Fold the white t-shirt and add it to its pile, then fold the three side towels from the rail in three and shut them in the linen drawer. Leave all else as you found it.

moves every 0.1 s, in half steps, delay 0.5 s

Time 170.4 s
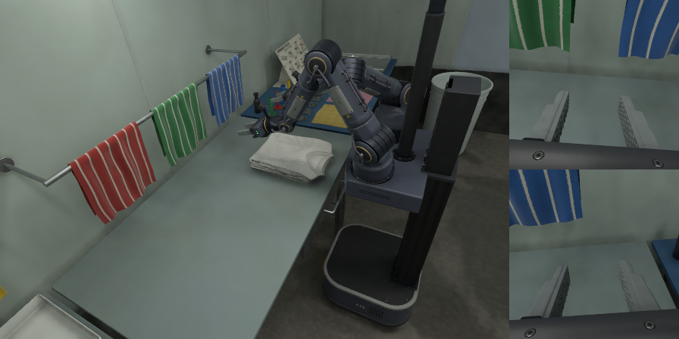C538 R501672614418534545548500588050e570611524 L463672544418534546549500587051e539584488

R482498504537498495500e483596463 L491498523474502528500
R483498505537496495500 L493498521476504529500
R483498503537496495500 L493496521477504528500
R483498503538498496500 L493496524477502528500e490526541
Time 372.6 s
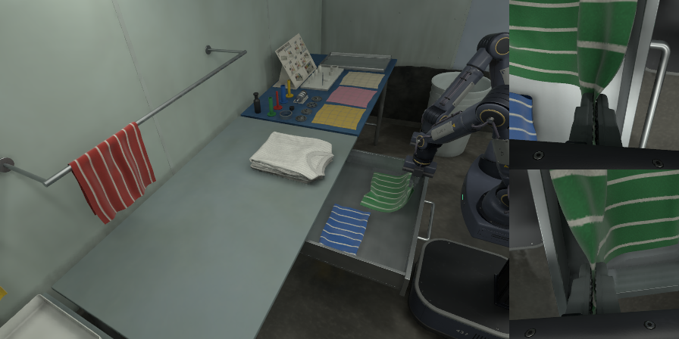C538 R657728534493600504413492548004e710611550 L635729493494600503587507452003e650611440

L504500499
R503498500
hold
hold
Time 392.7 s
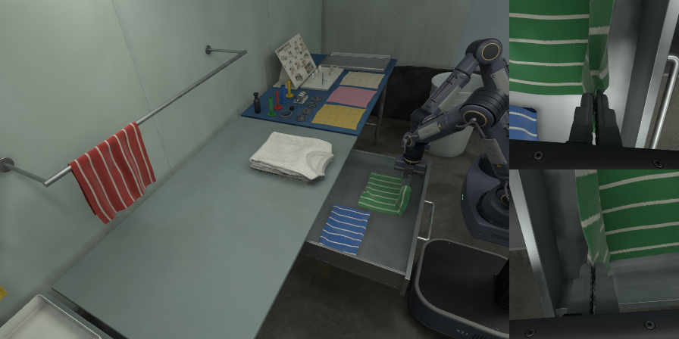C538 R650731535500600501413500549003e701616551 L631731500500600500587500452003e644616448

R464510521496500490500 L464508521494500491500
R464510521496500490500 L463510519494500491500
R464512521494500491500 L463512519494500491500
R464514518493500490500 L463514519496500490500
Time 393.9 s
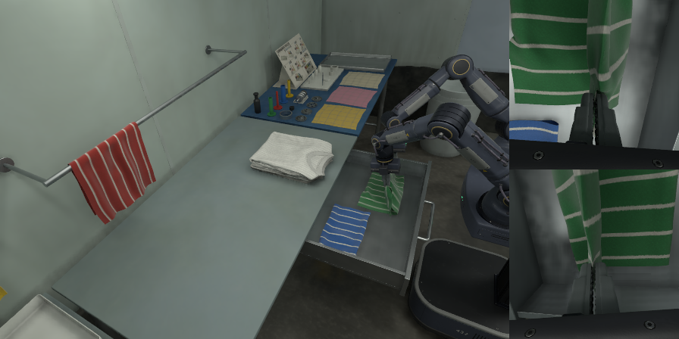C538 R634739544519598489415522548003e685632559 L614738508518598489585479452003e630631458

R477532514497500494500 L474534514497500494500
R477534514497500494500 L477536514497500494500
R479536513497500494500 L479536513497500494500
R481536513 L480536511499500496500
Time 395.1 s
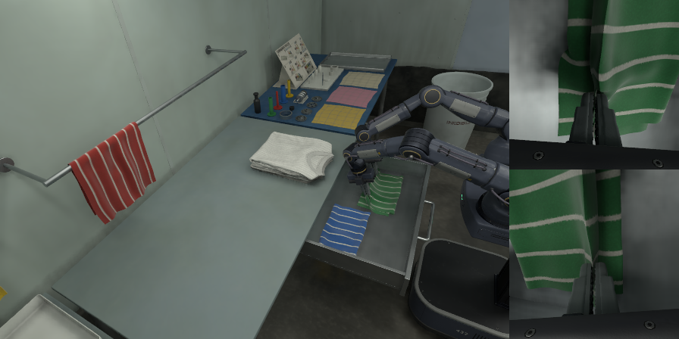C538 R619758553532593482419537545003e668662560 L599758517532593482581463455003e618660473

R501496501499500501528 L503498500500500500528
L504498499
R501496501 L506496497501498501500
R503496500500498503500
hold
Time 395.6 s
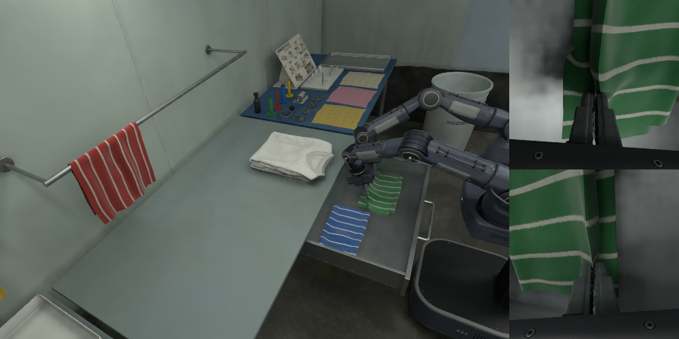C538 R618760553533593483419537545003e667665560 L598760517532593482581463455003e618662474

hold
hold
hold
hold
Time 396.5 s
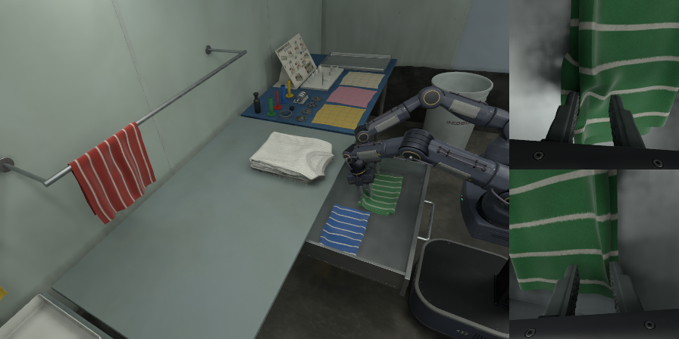C538 R618759553531593482418536544031e667663561 L599759517532593483582464456031e618661473

R486490514511500520500 L473492493511500520500
R486488514510500518500 L475490497510500518500
R487484513510500516500 L476486501508500517500
R490480510510500516500 L482478504510500516500
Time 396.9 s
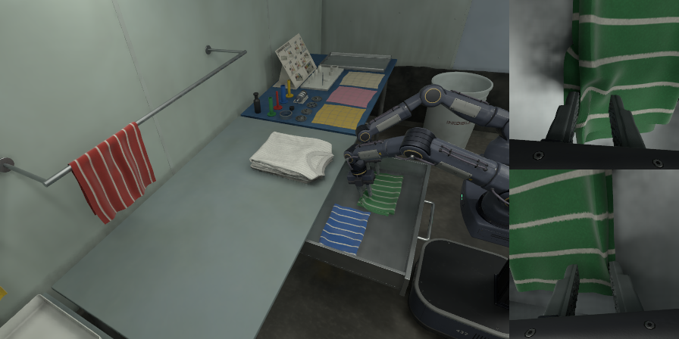C538 R618758554527595485417531546031e668661560 L597758516527595486583470454031e618659471

R494476503508500514500 L490476501508500514500
R500474500506500511500 L497472500506500511500
R504474499504500507500 L504472499504500507500
R509476497503500506500 L510474496503500506500
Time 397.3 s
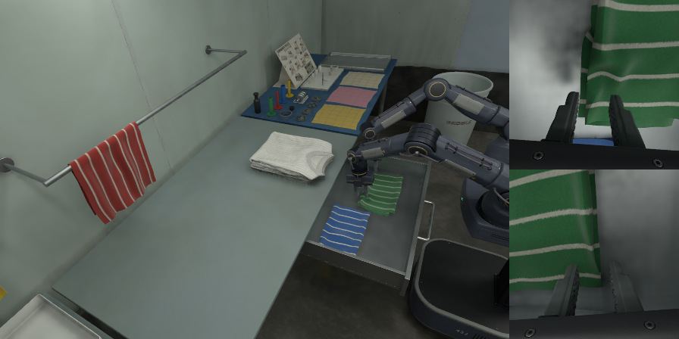C538 R615756557514599492414516548031e671655561 L592757515514599492586484452031e619652467

R511476494503500506500 L514476494
R513476493 L514476494501500504500
R514474494503500503500 L514476494503500503500
R514476494 L513476496503500503500
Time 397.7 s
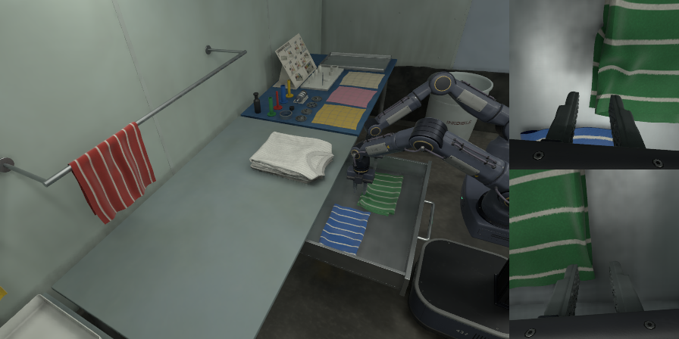C538 R613752558505600497413506549031e674648560 L590752515505600498587494452031e621646465

R514480494501500501500 L513478496
R510484496501500501500 L511482497500500503500
R506490497 L509486497
R503494497
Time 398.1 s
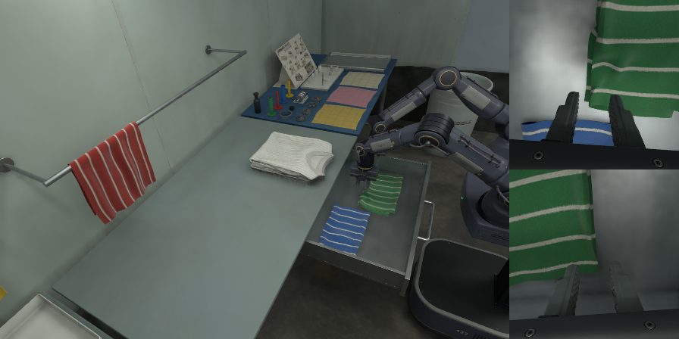C538 R615748557502600499413503549031e677642559 L592748514502600499587497452031e623641463

hold
hold
hold
R503494500 L503494500
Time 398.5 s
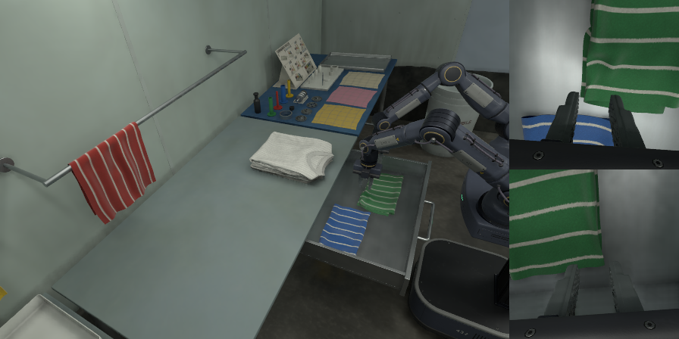C538 R617743556501600500413501549031e680638559 L594743514500600500587500452031e626637461

R503484500e500488500 L503484500e499488499
R501470499e499472501 L503470500e497472500
R501456499e497458500 L501456499e499458501
R501446499e500452500 L501446499e500452500
R503440500e503448500 L501440499e503450497
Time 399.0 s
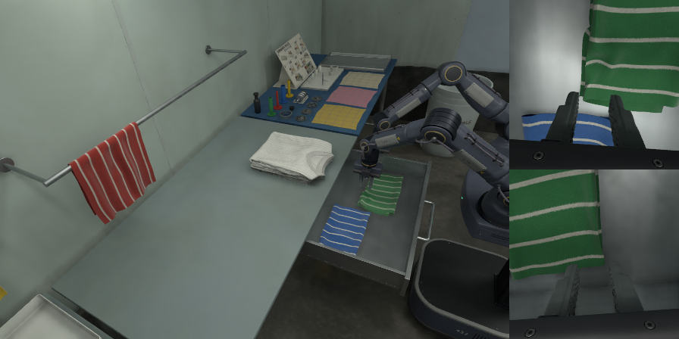C538 R617743556501600500413501549031e680637558 L594743514500600500588500452031e626636460

R501446499e501454501 L501446499e501454499
R501456499e499458501 L501454499e499458501
R500456500e497458500 L500454500e499458501
R501454501e499458501 L500454500e499458501
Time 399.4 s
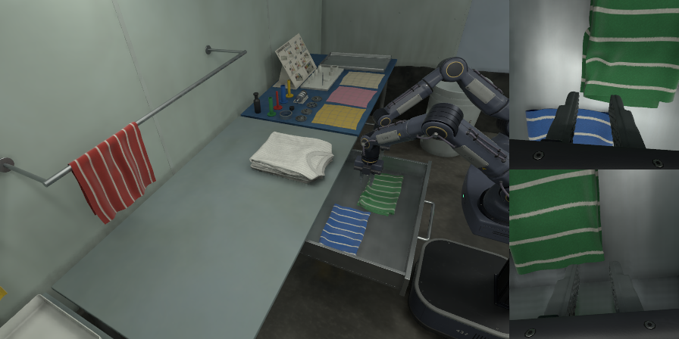C538 R618738556501600500413501549031e680632558 L594737514500600500588500452031e626630460

R503454500e500458500 L503454500e499458501
R503456500e499458501 L503456500e499460501
R501458499e497460500 L503458500e497460503
R501466499e493464501 L501466499e496464504
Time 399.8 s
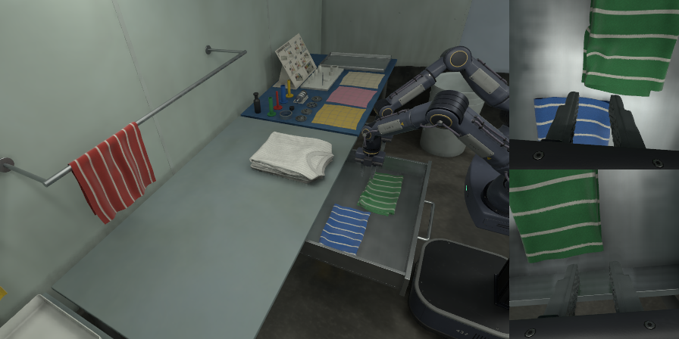C538 R618726555501600500413501549031e681622558 L594726513500600500588500452031e627620460

R501482499e494478500 L501482499e496478504
hold
hold
hold
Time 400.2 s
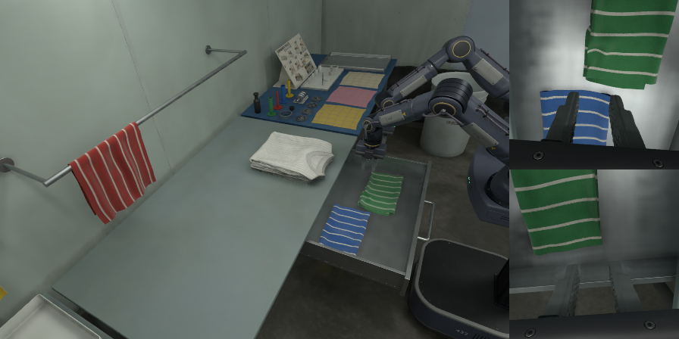C538 R618717556501600500413501549031e681613558 L594717514500600500588500452031e627611460

hold
R501496499500500503540 L503496500501500501540
R499496501500500506540 L499496501504500501540
R496494507500500508540 L496494504507502504540
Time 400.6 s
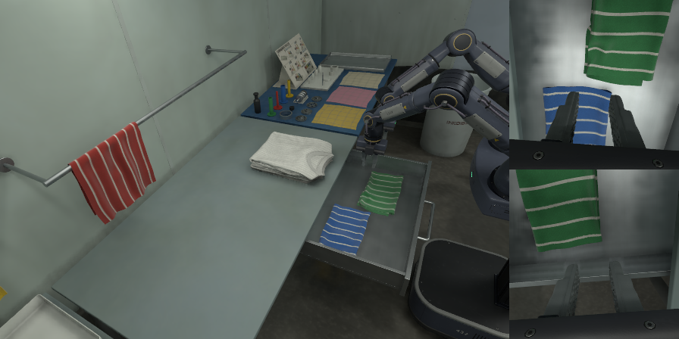C538 R618713556501600500413501549031e680607558 L594713514500600500588500452031e626606460

R490494510500498514540 L490494507513502507540
R486492514500498520540 L486492511517504511533
R481488518501498527500 L479490515522504514500
R479486521500496531500 L477486520525504517500
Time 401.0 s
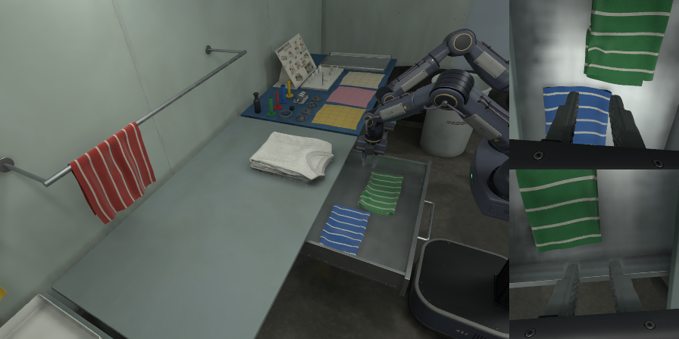C538 R617713556500600500413500549031e680607558 L594713514500600500588500452031e626606460

R477486522500496534500 L474484520525504517500
R477486522500496534500 L474484520528504517500
R476484521501498533500 L476486518528504517500
R477484520501498533500 L477486517528504517500
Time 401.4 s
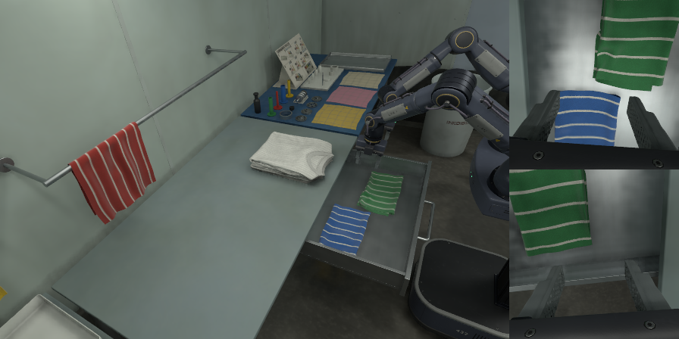C538 R615712558491600500413492548069e683605560 L592712515495600508587508451071e626604457

R479482518501496533500 L479484518527506519500
R484482518503496531500 L479482515524506519500
R486482517504494533500 L480482514524506519500
R487480515507494533500 L483482511524506521500
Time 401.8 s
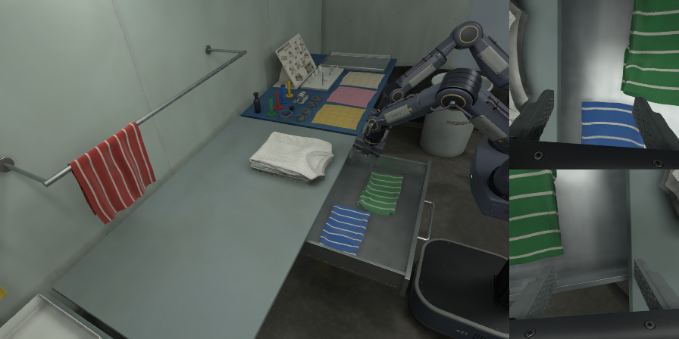C538 R611710562471596500415474546080e689603564 L587710519485596524583525451080e627602452

R490480513508492531500 L487480510524508524500
R490478510508492531500 L493478510522508523500
R491478511508494531500 L493478507522506523500
R491476511508494531500 L491476508522506523500
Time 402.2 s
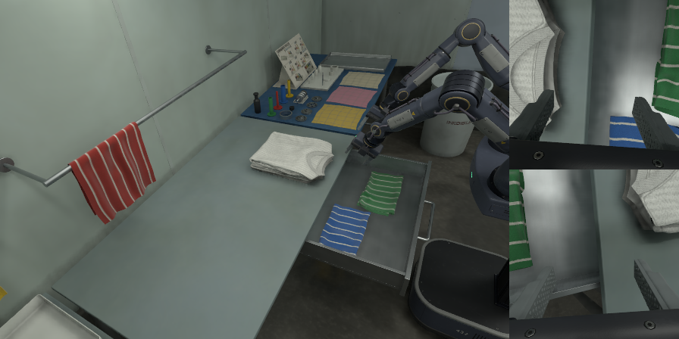C538 R606707566450587499422456544080e693602567 L582707523475587543577545455080e626602448

R491476508508492531500 L491476508522506523500
R493476510510494530500 L490476507522506523500
R490476510511496528500 L489476508521504524500
R490476510512498530500 L489476508520502526500
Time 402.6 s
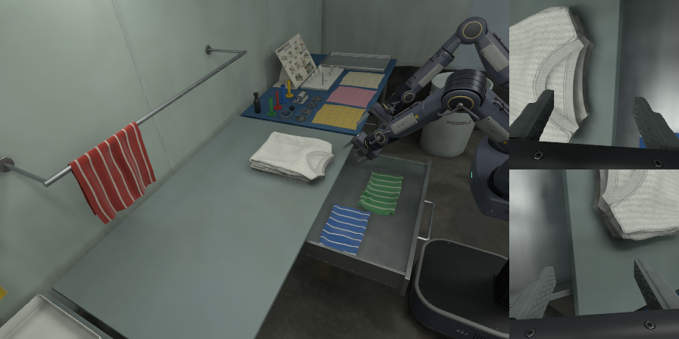C538 R603703569432573500432437538080e695601568 L579703525465574558567563460080e627601447

R490476510514500528500 L489476511515500527500
R491474511517504528500 L490474510514496528500
R491472511518506527500 L490474510514494528500
R491474511518508527500 L489474508515492530500
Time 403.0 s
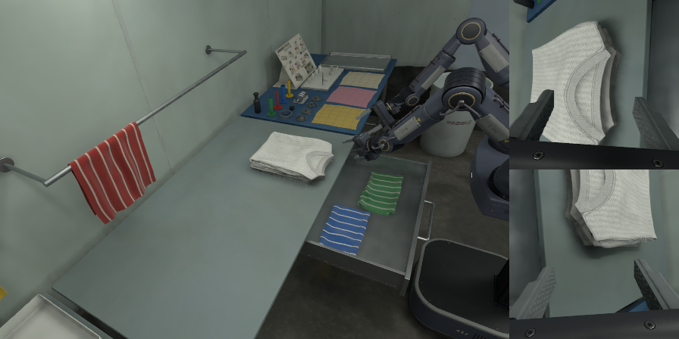C538 R601699571417556500446421530080e694601569 L576699527457557570554578469080e627601449

R491472511518508527500 L490472510515494530500
R493474510518508527500 L490472507514492528500
R493474510518508527500 L490472507515492527500e487528518
R491476511515510527500 L490472507515490527500e486532520
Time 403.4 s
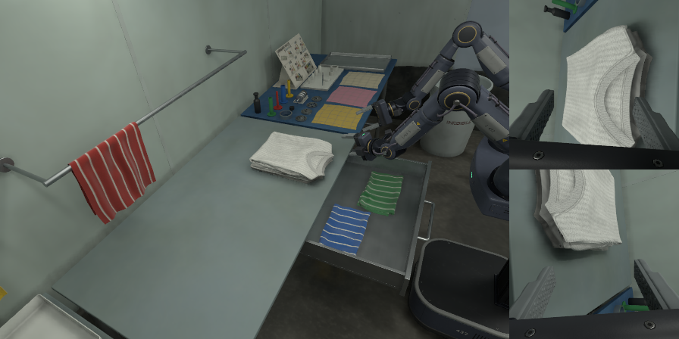C538 R598693574407536505466408521080e691603567 L573693530448537577535591480080e626603453

R490476510514512526500 L490474507517488526500
R490474507512516527500 L493476507515486524500
R493476507511518526500 L494478508517484523500
R494478506510518524500 L493478507517482523500
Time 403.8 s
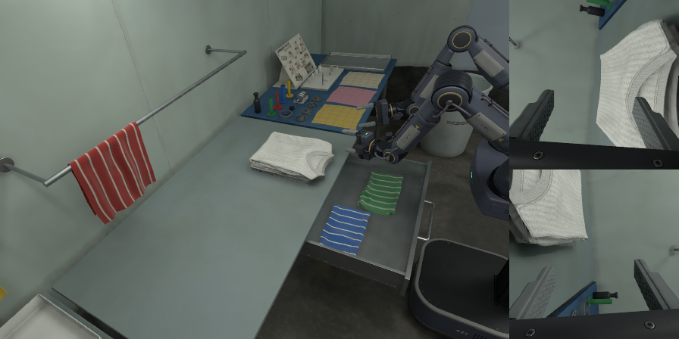C538 R596688576402516513485402510080e686607566 L571688531438517577516598491080e625606459

R497478506511518526500 L494478506517482523500
R499478504511520526500 L496478504517482520500
R497478506510520527500 L496478504518480521500
R496478504508520526500 L496478504517480520500
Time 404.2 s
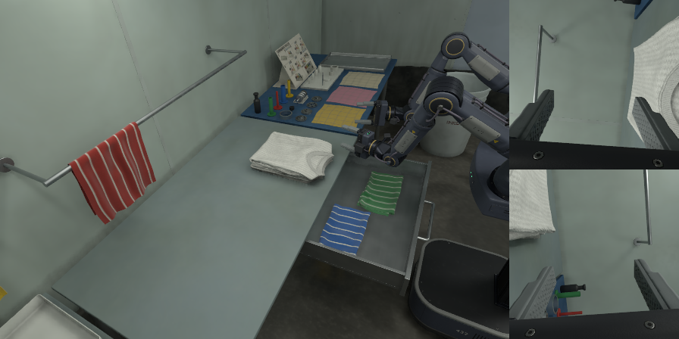C538 R594683579403496522504400500080e681612565 L569683533431497572498600503080e623612463

R497482503508518523500 L499480504514482520500
R500484503507514518500 L500482503513486516500
R501488501506510514500 L501488501510490513500
R501490501504508510500 L501492501507494507500
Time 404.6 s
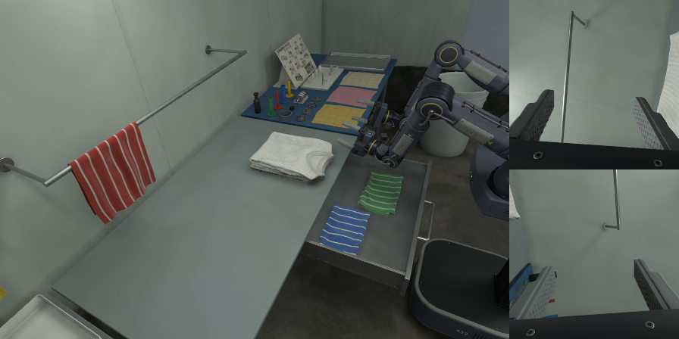C538 R593679580409477534521403490080e675619563 L567679534424478561482598513080e622619470

L501496499503496503500
L501496499
hold
hold
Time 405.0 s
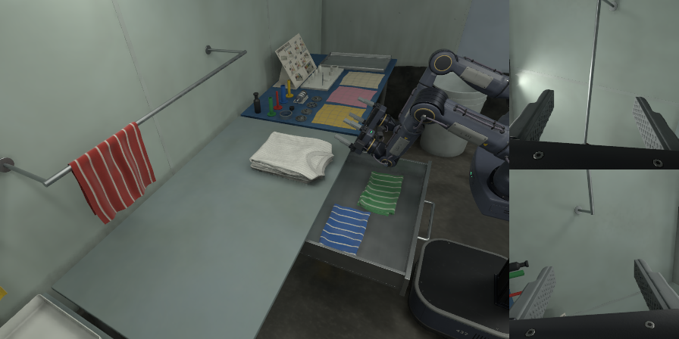C538 R592675581418461543534408482080e671626562 L566675535421462549467592520080e621626475

hold
B501503500
B502508500
B503515500
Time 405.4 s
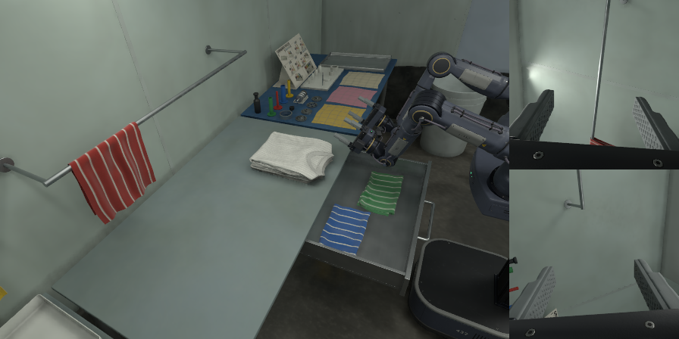C538 R592674581422457545537410479080e670628561 L566674536421458545464591521080e621628477

B504522501
B506528501
B507534501
B508540501
B509545501
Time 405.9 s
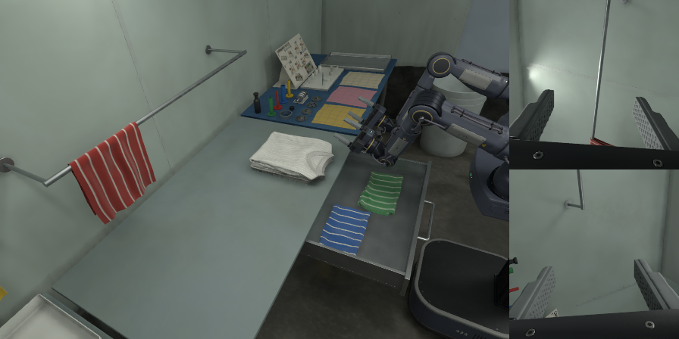C538 R592674581422457545537410479080e669628560 L566674536421458545464591521080e620628476

B511550501
B512554501
B512559502
B513564502
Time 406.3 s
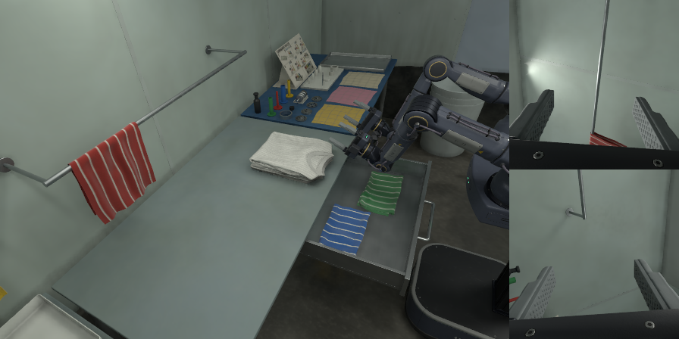C538 R583674572422457545537410479080e661628551 L558674526421458545464591521080e613628467

B514567502
B515571502
B515572502
B515573502
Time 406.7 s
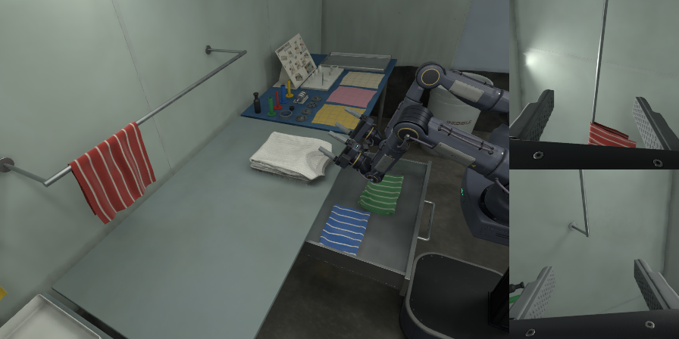C538 R570674556421457545537410479080e647628536 L544674511421458544464591521080e599628451

B516575502
B516576502
B516576502
B516576502
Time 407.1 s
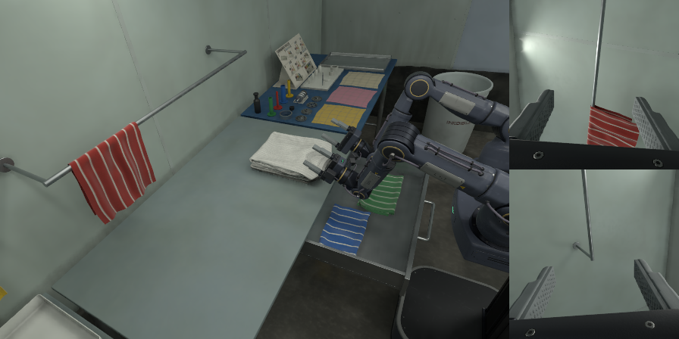C538 R550674534421457544537410479080e628628514 L525674488421458544463591521080e581628430

B515574502
B515574502
B514570502
B514568502
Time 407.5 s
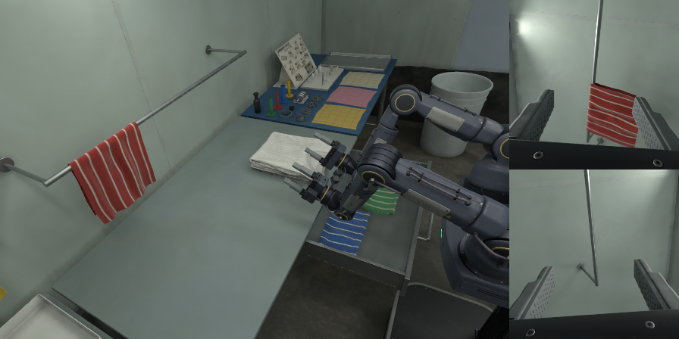C538 R529674510421457544538410479080e607628491 L504674464420458544463591520080e560628405

B514564501
B513561501
B512558501
B511553502
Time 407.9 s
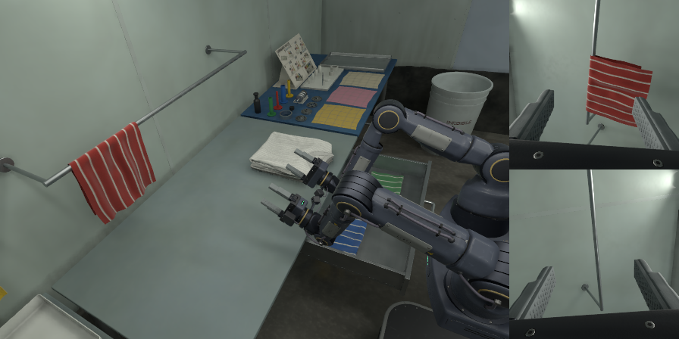C538 R508674485421457543538410480080e586628466 L483674438420458543463591520080e540628381

B510548502
B509542501
B508537501
B507532501
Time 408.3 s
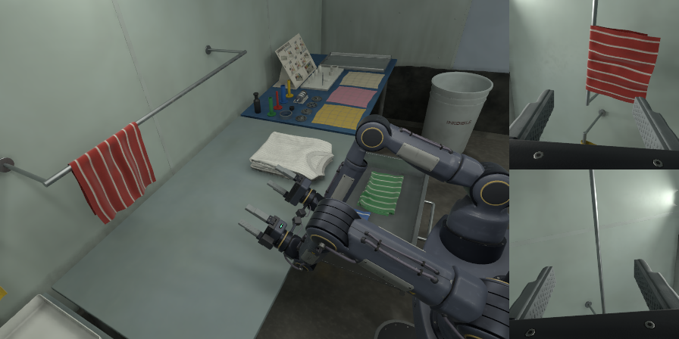C538 R490674463421457543538410480080e568628445 L465674417420458543463591520080e522628359

B505526501
B504519500
B503512500
B501506500
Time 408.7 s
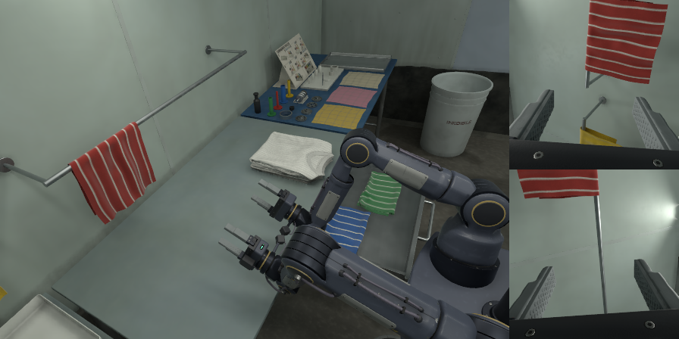C538 R477674448420457543538410480080e555628429 L453674402420458542463591520080e509628343

B504502500
B513502500
B525503500
B536504500
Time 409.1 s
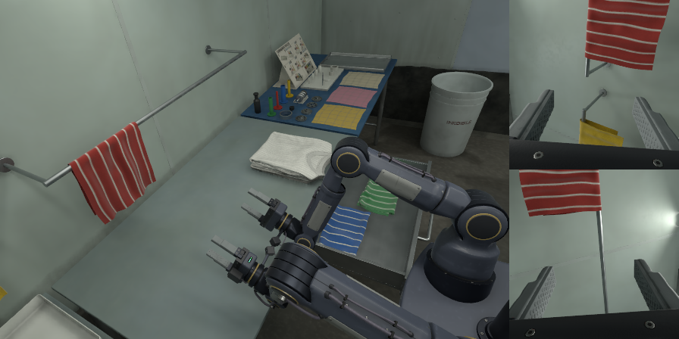C538 R468674437420457542538410480080e547628420 L444674391420458542463591520080e501628334

B545505500
B552507500
B557508500
B562508500
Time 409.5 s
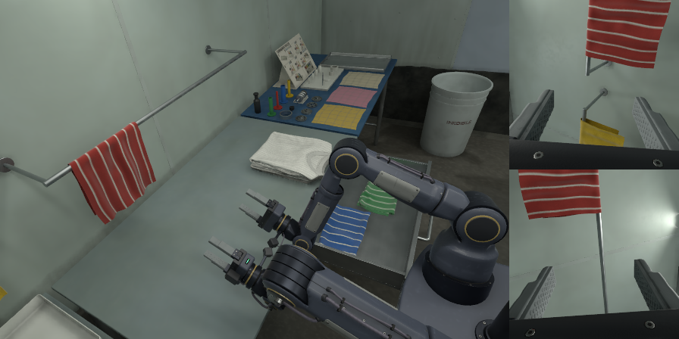C538 R466674437420457542538410480080e544628419 L442673391420458542463591520080e499628334

B564508501
B563508501
B561508500
B556508500
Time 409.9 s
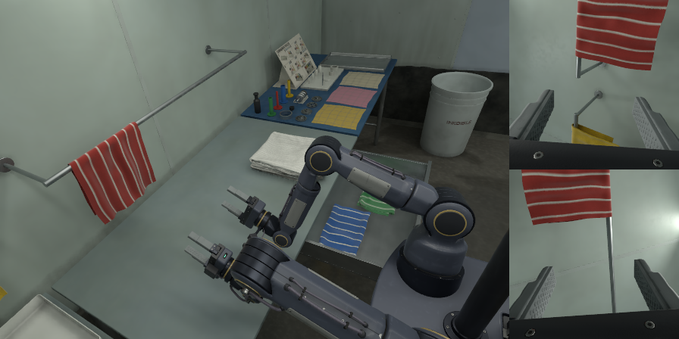C538 R452674443420457543538410480080e527628426 L427674396420458542463591520080e482628340

B551507500
B542506500
B532504500
B521503500
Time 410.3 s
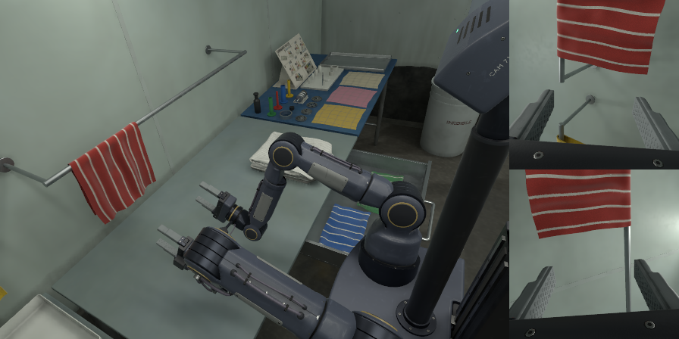C538 R427674451420457542538410480080e503628435 L403674405420458542463591520080e457628349

B509501500
hold
hold
L500500500
